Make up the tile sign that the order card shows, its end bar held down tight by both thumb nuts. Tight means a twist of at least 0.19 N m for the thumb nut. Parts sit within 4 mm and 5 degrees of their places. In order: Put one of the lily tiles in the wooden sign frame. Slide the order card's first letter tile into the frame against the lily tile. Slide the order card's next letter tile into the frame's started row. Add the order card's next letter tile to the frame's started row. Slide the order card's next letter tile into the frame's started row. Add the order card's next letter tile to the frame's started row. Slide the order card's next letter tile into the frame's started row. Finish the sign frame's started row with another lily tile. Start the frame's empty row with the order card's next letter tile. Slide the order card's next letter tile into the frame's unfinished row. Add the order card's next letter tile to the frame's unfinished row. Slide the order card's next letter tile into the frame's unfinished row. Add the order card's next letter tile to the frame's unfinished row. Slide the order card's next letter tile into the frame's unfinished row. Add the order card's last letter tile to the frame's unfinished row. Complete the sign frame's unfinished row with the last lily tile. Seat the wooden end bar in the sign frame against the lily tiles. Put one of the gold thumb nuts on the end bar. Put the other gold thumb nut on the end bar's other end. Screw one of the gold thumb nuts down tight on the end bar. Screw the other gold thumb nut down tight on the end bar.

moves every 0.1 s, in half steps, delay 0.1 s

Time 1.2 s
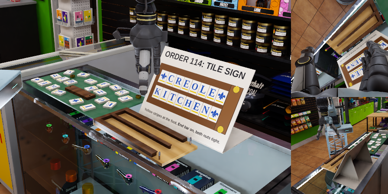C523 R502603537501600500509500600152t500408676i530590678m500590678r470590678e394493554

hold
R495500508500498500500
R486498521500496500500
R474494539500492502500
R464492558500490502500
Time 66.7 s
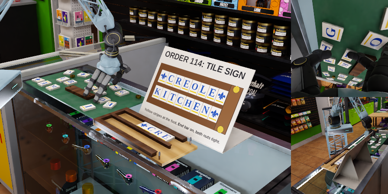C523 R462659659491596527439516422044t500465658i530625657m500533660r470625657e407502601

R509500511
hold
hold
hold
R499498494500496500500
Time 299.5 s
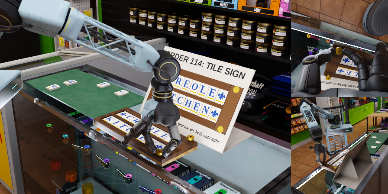C523 R513655515498600501416498554018t500476675i530612667m500518677r470609669e410539496

Ri500496502
R500500500498520498500i500495503
R500500500498556498500i500494503r500502498
R502498500498584500500e505476525
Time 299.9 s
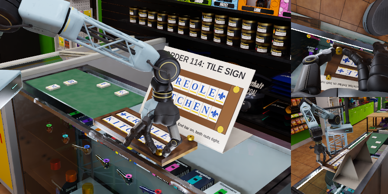C523 R513655515499600501418498558018t500477675i530606671m500518678r470606672e410538496

R502500500500596500500i500496502
R502500498500596500500i500495502
R500498500500596500500
R500500500500598500500
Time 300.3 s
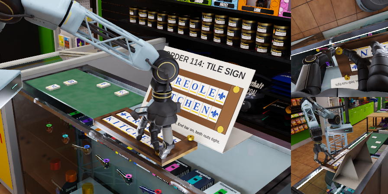C523 R514655515500600501468498595018t500477675i530599674m500518678r470602674e412533502

R500500500500600500500i500497501e506474537
R500498500498600500500
R500500500498600500500
R500500500500600500500
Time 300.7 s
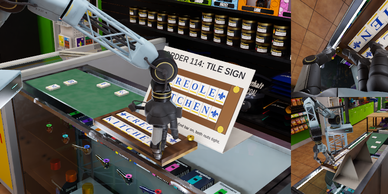C523 R514655515501600501544499590018t500476676i530594676m500518678r470602674e414526513

R500498500500600498500e508478537
R500500500500600500500
R498498500500600500500
R500500500500600500500
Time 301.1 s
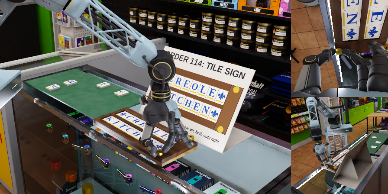C523 R514655515502600501592498540018t500476676i530594676m500518678r470602674e416522521

R500498500498600500500
R500498500498598500500
R500500502498598500500
R498498502500600500500e512492541
